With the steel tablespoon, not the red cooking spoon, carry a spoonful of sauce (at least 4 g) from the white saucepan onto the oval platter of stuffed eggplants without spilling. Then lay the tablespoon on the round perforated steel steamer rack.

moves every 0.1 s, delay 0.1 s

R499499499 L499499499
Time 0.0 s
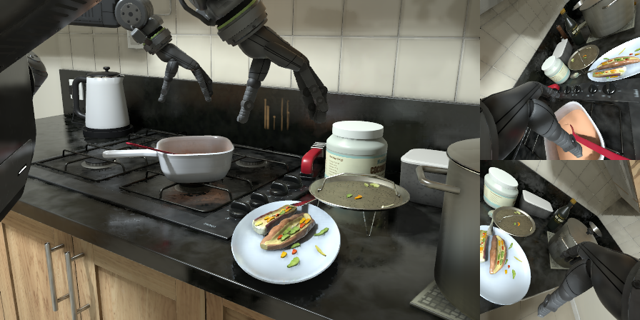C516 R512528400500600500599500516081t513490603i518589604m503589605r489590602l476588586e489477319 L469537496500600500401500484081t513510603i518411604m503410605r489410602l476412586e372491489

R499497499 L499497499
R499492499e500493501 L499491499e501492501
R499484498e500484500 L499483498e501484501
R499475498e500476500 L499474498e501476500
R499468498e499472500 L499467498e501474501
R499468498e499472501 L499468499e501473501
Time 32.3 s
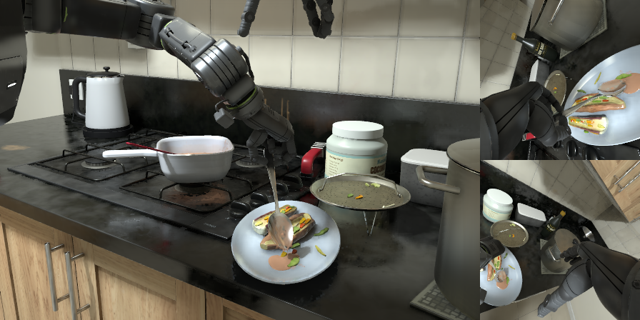C516 R512501400500600500599500516081t513490603i518589604m503589605r489590602l476588586e489449320 L512559443495594533400496495003t515474590i515452593m505463557r493474565l482467546e452498490

hold
hold
hold
hold
hold
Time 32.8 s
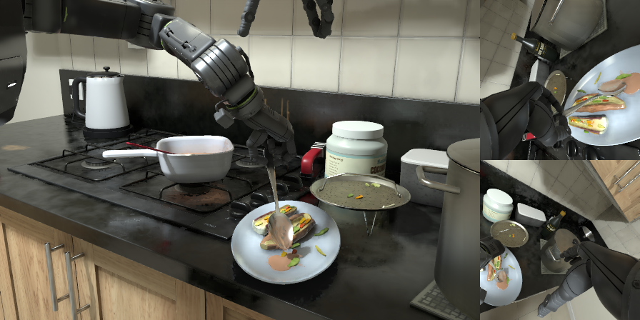C516 R512501400500600500599500516081t513490603i518589604m503589605r489590602l476588586e489449320 L512559443495594533400496495003t515474590i515452593m505463557r493474565l482467546e452498490

hold
hold
hold
hold
hold
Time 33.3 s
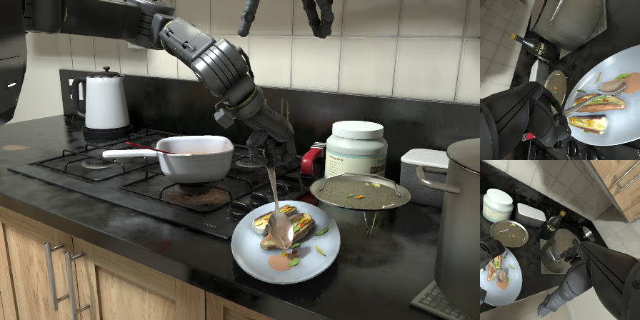C516 R512501400500600500599500516081t513490603i518589604m503589605r489590602l476588586e489449320 L512559443495594533400496495003t515474590i515452593m505463557r493474565l482467546e452498490

hold
hold
hold
hold
hold
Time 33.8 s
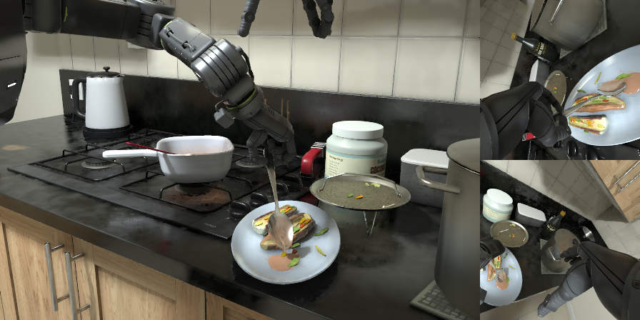C516 R512501400500600500599500516081t513490603i518589604m503589605r489590602l476588586e489449320 L512559443495594533400496495003t515474590i515452593m505463557r493474565l482467546e452498490

hold
hold
hold
hold
hold
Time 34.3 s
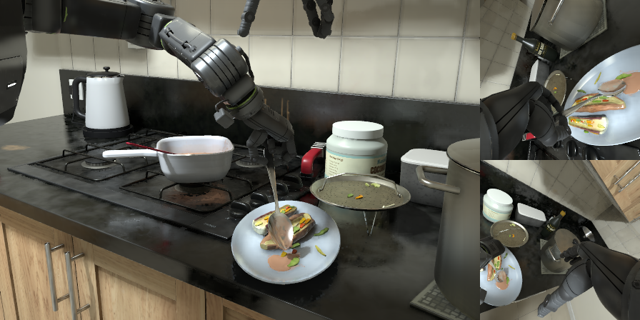C516 R512501400500600500599500516081t513490603i518589604m503589605r489590602l476588586e489449320 L512559443495594533400496495003t515474590i515452593m505463557r493474565l482467546e452498490

hold
hold
hold
hold
hold
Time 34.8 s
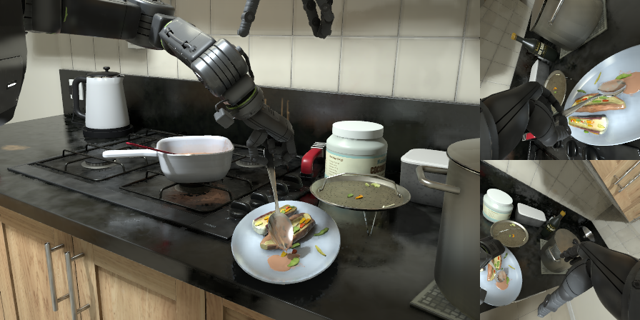C516 R512501400500600500599500516081t513490603i518589604m503589605r489590602l476588586e489449320 L512559443495594533400496495003t515474590i515452593m505463557r493474565l482467546e452498490

hold
hold
hold
hold
hold
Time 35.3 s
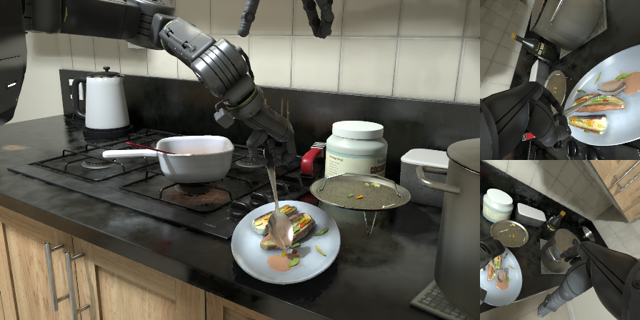C516 R512501400500600500599500516081t513490603i518589604m503589605r489590602l476588586e489449320 L512559443495594533400496495003t515474590i515452593m505463557r493474565l482467546e452498490

hold
hold
hold
hold
hold
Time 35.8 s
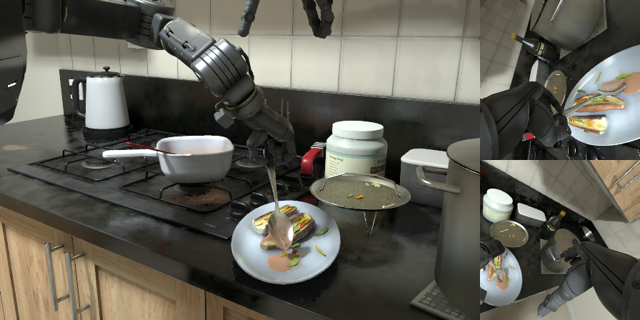C516 R512501400500600500599500516081t513490603i518589604m503589605r489590602l476588586e489449320 L512559443495594533400496495003t515474590i515452593m505463557r493474565l482467546e452498490

hold
hold
hold
hold
hold
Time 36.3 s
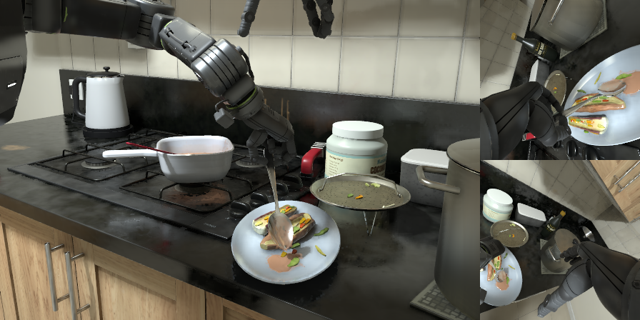C516 R512501400500600500599500516081t513490603i518589604m503589605r489590602l476588586e489449320 L512559443495594533400496495003t515474590i515452593m505463557r493474565l482467546e452498490

hold
hold
hold
hold
hold
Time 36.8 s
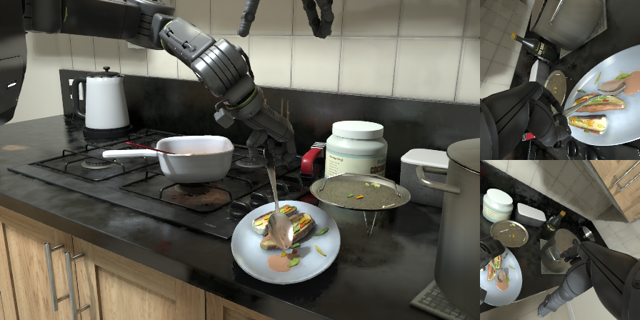C516 R512501400500600500599500516081t513490603i518589604m503589605r489590602l476588586e489449320 L512559443495594533400496495003t515474590i515452593m505463557r493474565l482467546e452498490

hold
hold
hold
hold
hold
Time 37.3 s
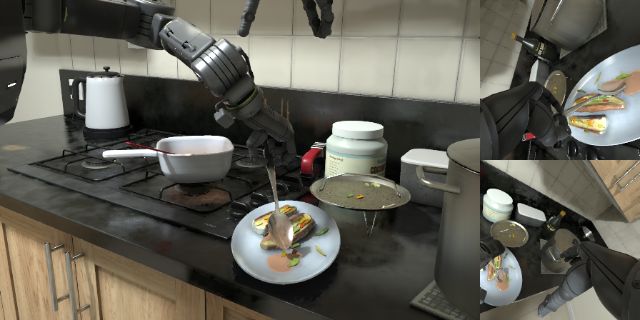C516 R512501400500600500599500516081t513490603i518589604m503589605r489590602l476588586e489449320 L512559443495594533400496495003t515474590i515452593m505463557r493474565l482467546e452498490

hold
hold
hold
hold
hold
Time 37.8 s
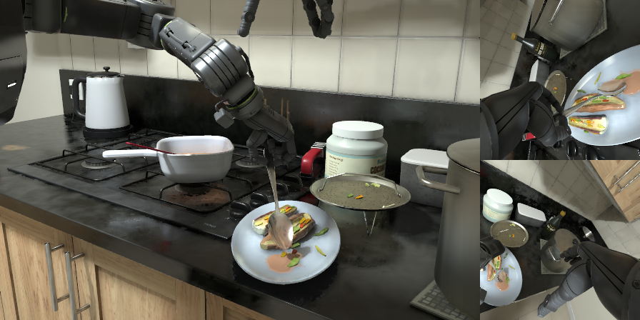C516 R512501400500600500599500516081t513490603i518589604m503589605r489590602l476588586e489449320 L512559443495594533400496495003t515474590i515452593m505463557r493474565l482467546e452498490

hold
hold
hold
hold
hold
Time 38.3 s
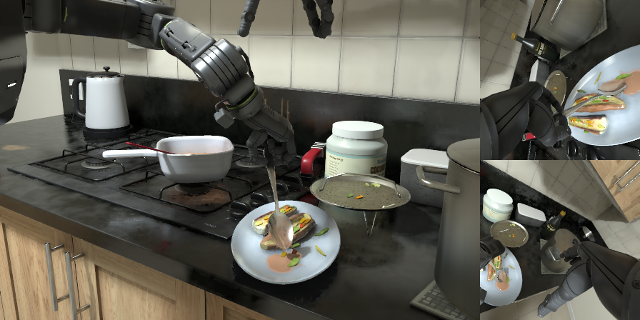C516 R512501400500600500599500516081t513490603i518589604m503589605r489590602l476588586e489449320 L512559443495594533400496495003t515474590i515452593m505463557r493474565l482467546e452498490

hold
hold
hold
hold
hold
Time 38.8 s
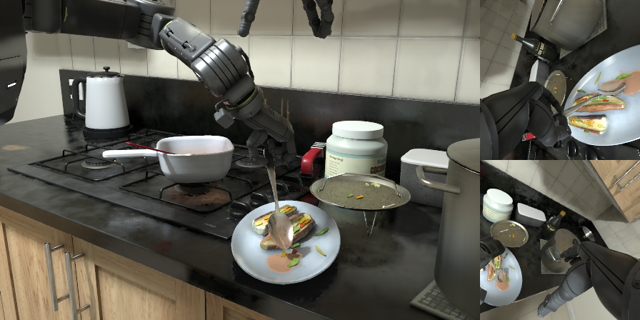C516 R512501400500600500599500516081t513490603i518589604m503589605r489590602l476588586e489449320 L512559443495594533400496495003t515474590i515452593m505463557r493474565l482467546e452498490

hold
L499499500
L498499502499499499500
L495498505497499499500e493494505
L491497511493497497500r499501500e484491510
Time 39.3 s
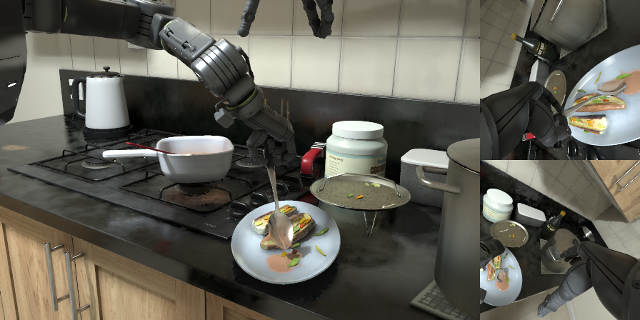C516 R512501400500600500599500516081t513490603i518589604m503589605r489590602l476588586e489449320 L512559443495594533400496495003t515474590i515452593m505463557r493474565l482467546e451498490

L488496517490496496500e473490517
L484495524486494494500r499502499
L480494529483493493500
L477493534481491491500
L475494536480490491500r501500501
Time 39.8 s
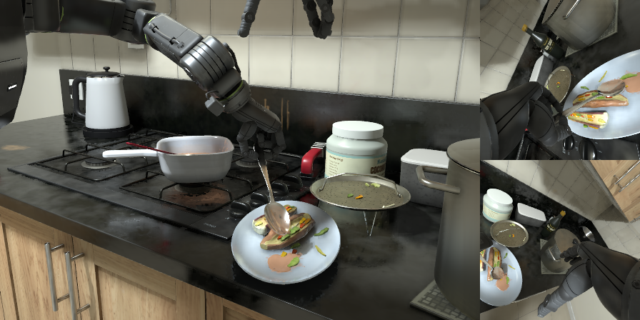C516 R512501400500600500599500516081t513490603i518589604m503589605r489590602l476588586e489449320 L508558451499598518401501489003t515474590i515452593m505463557r492475565l482467546e438495497

L473494539482488491500
L470494540484487491500
L467494542487484492500
L464494544489481493500
L462493546492479494500
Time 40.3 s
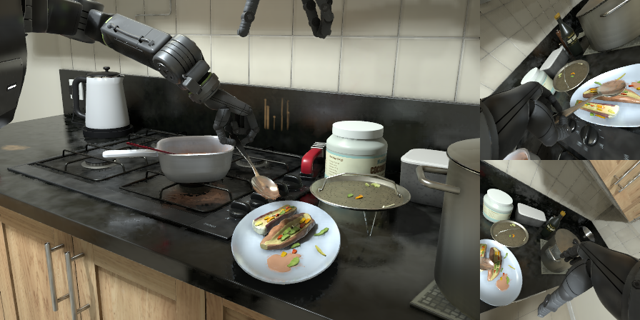C516 R512501400500600500599500516081t513490603i518589604m503589605r489590602l476588586e489450319 L497556467511599493405509470003t515474590i515452593m505463557r493476565l482467546e409495504

L461493547493478494500
L460494547494477495500
L460494546494477495500
L462494543495476496500
L464495539496476496500
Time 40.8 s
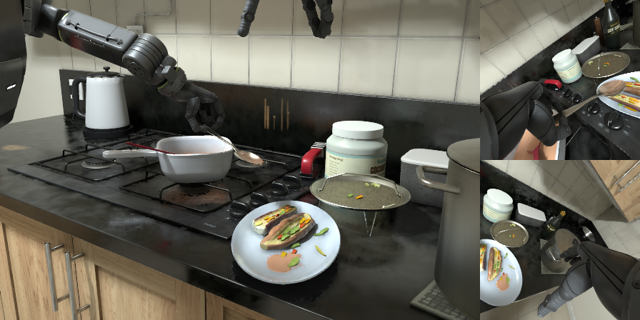C516 R512501400500600500599500516081t513490603i518589604m503589605r489590602l476588586e489450319 L482553487523597487420511441003t515474590i515452593m505463557r493476565l482467546e383491500

L467495534497476497500
L469496529498476499500
L472496525499477500500
L474497520500477501500
L475497518501477502500
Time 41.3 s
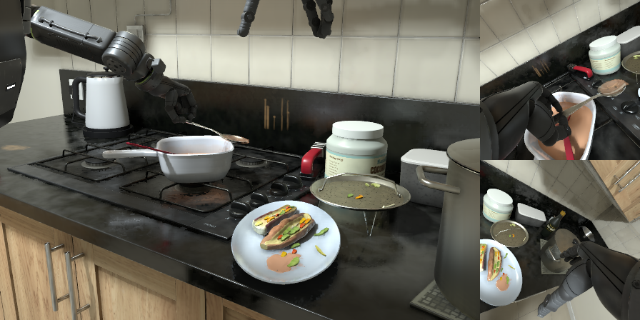C516 R512501400500600500599500516081t513490603i518589604m503589605r489590602l476588586e489450319 L468551502530595492446510417003t515474590i515452593m505463557r493476565l482467546e370490494

L476497517501476502500
L476497517501476502500
Re501500501 L477497517501476503500e498505499
L477498516500477503500
L478498516500478503500
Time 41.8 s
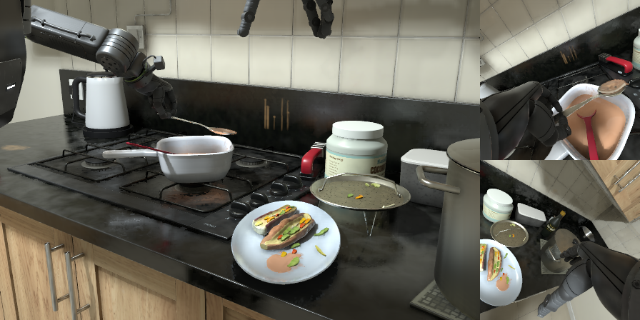C516 R512501400500600500599500516081t513490603i518589604m503589605r489590602l476588586e489450319 L458551511529596503477510403003t515474590i515452593m505463557r493476565l482467546e367490492

L480498514501480502500e504496502
L484498511501483502500e504493503
L488498508501488501500e505491503
L492499505500492501500e506491503
Le503494502
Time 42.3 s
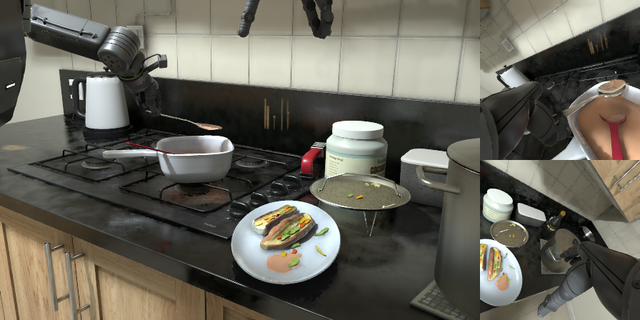C516 R512501400500600500599500516081t513490603i518589604m503589605r489590602l476588586e489450319 L450550517524597510504510401003t515474590i515452593m505463557r493476565l482467546e367489493

hold
hold
hold
hold
hold
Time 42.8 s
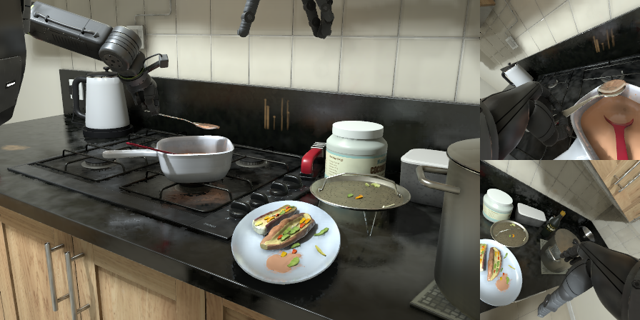C516 R512501400500600500599500516081t513490603i518589604m503589605r489590602l476588586e490449319 L449550518523597511507510401003t515474590i515452593m505463557r493476565l482467546e368488493

hold
hold
hold
hold
hold
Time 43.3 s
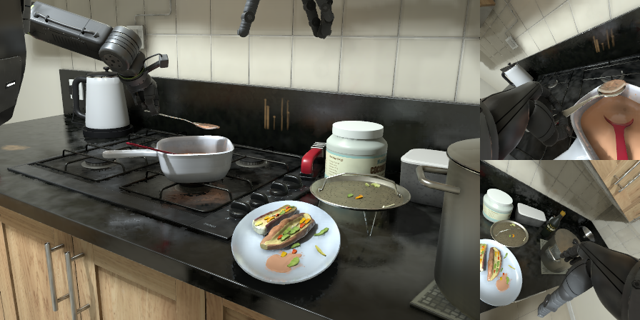C516 R512501400500600500599500516081t513490603i518589604m503589605r489590602l476588586e490449319 L450550518523597511507510401003t515474590i515452593m505463557r493476565l482467546e368488493

hold
hold
hold
hold
hold
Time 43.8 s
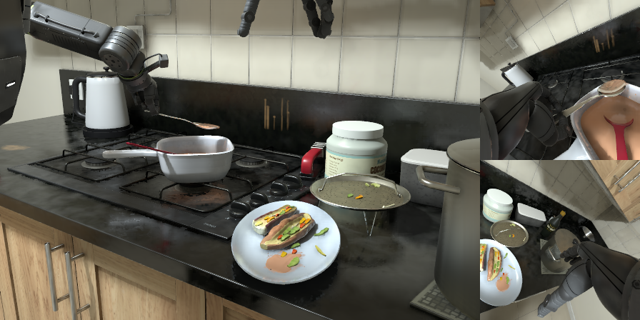C516 R512501400500600500599500516081t513490603i518589604m503589605r489590602l476588586e490449319 L450550518523597511507510401003t515474590i515452593m505463557r493476565l482467546e368488493

hold
hold
hold
hold
hold
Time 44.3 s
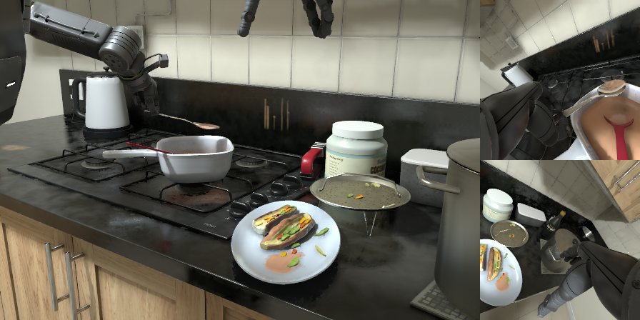C516 R512501400500600500599500516081t513490603i518589604m503589605r489590602l476588586e490449319 L449550518523597511507510401003t515474590i515452593m505463557r493476565l482467546e368488493

L500502499500500502500
L501505499500500505500e513495507
L502512499499500509500e520495511
L504518499499501511500e529493514
L504523499499501511500e531496514
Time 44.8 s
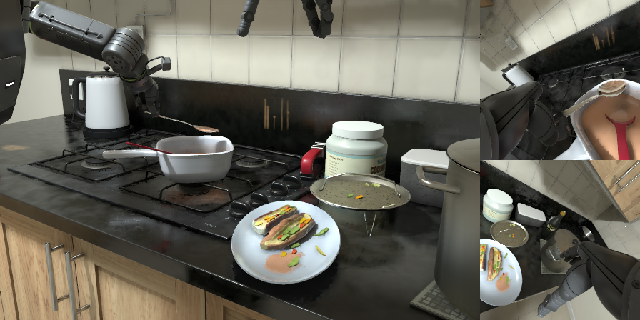C516 R512501400500600500599500516081t513490603i518589604m503589605r489590602l476588586e490449319 L450552518518598511506510401003t515474590i515452593m505463557r493476565l482467546e371486495

L503525499499501509500e527499512
L501524499e520505508
L500521499e514504506
L499517499e510504504
L499513499
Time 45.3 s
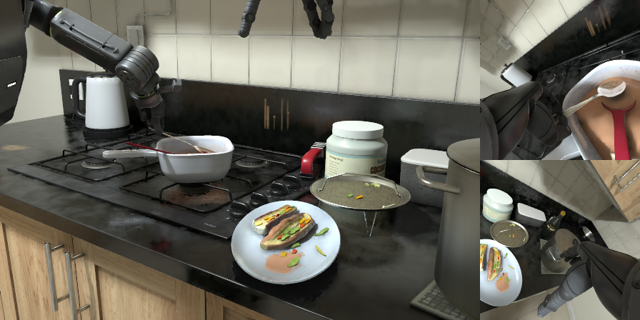C516 R512501400500600500599500516081t513490603i518589604m503589605r489590602l476588586e490449319 L451562518507599509504509400003t515474590i515452593m505463557r493476565l482467546e381486499

L499510499
L499506498
hold
L498499498501500497500
L495496499505500482500
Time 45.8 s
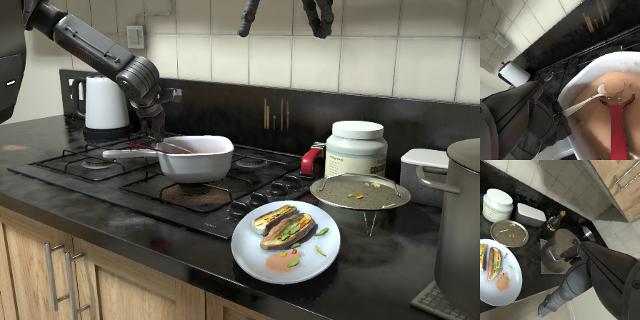C516 R512501400500600500599500516081t513490603i518589604m503589605r489590602l476588586e490449319 L451567518507599509504509400003t515474590i515452593m505463557r493476565l482467546e384487500

L491493498509500467500e467494486
L492489496508500465500
L495486495506500473500
L499483497
L501483498500500497500
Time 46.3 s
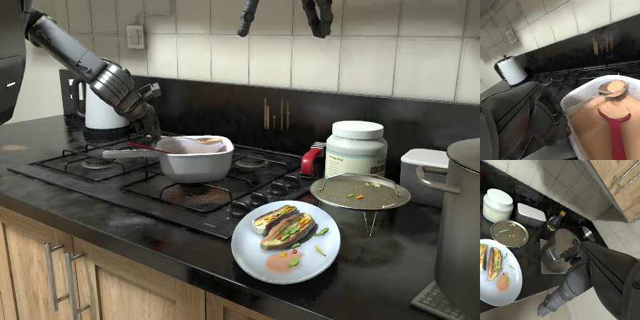C516 R511501400500600500599500516081t513490603i518589604m503589605r489590602l476588586e490449319 L450564518540590518509515402003t515474590i515452593m505463557r493476565l482467546e373485496

L501487499
L500492499
hold
hold
hold
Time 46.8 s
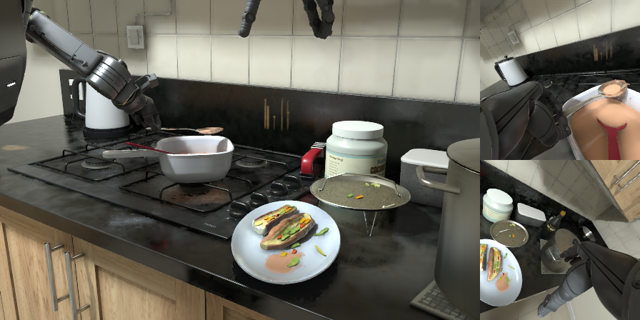C516 R512501400500600500599500516081t513490603i518589604m503589605r489590602l476588586e490449319 L450559518542589517509515402003t515474590i515452593m505463557r493476565l482467546e371484494

hold
hold
hold
hold
hold
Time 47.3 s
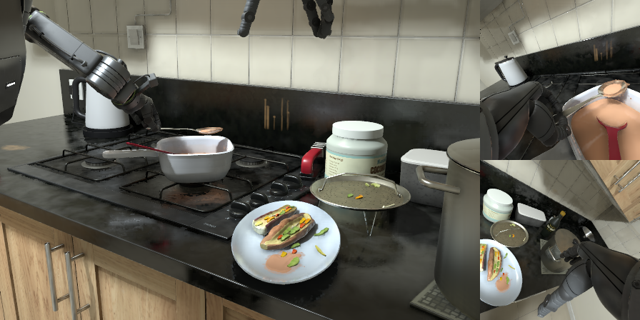C516 R512501400500600500599500516081t513490603i518589604m503589605r489590602l476588586e490449319 L450559518542589517509515402003t515474590i515452593m505463557r493476565l482467546e371484494

hold
hold
hold
hold
hold
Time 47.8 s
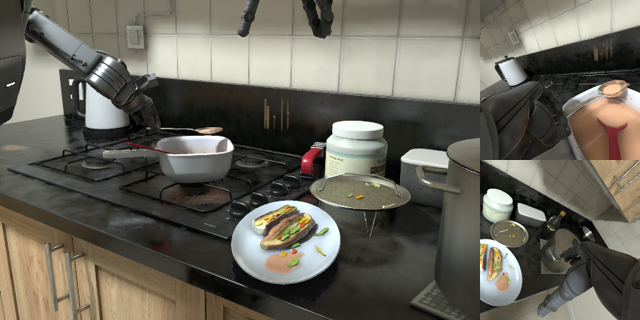C516 R512501400500600500599500516081t513490603i518589604m503589605r489590602l476588586e490449319 L450559518542589517509515402003t515474590i515452593m505463557r493476565l482467546e371484494

hold
hold
hold
hold
L500498497501500500500
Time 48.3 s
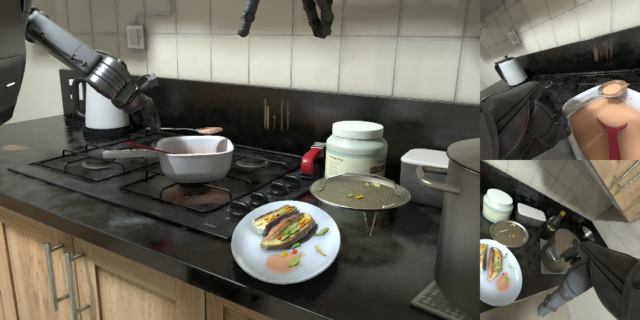C516 R512501400500600500599500516081t513490603i518589604m503589605r489590602l476588586e490449319 L450559518542589517509515402003t515474590i515452593m505463557r493476565l482467546e371484494

L500497496502500500500
L502496493502501501500
L503496490
L504495487500503500500
L506494484500505500500
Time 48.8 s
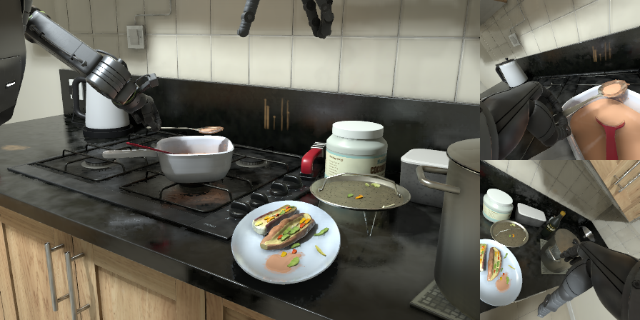C516 R512501400500600500599500516081t513490603i518589604m503589605r489590602l476588586e490449319 L451558516542589519508517402003t515474590i515452593m505463557r493476565l482467546e372484495

L508493481499508499500
L510492480499511499500
L512493478498514499500
L514494478499517499500
L516495478499520499500
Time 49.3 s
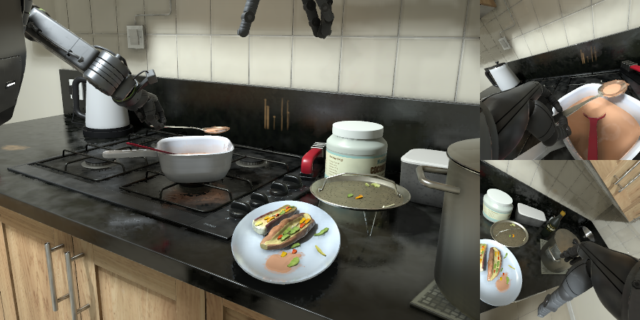C516 R512501400500600500599500516081t513490603i518589604m503589605r489590602l476588586e490449319 L455556509544589512497516401003t515474590i515452593m505463557r493476565l482467546e371483494

L518497479499522499500
L520498479499524500500
L521499478499524500500
L522499478500524500500
L523500477500524499500
